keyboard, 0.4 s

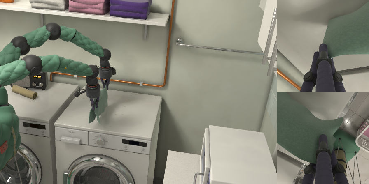R -198 918 1709, 3 97 22, 77 11 -63, 13. L -153 915 1978, 3 98 19, -17 19 -97, 9. Camera 1916, 3 43 90, 100 -6 0

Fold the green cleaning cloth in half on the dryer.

R> x6 L> x2
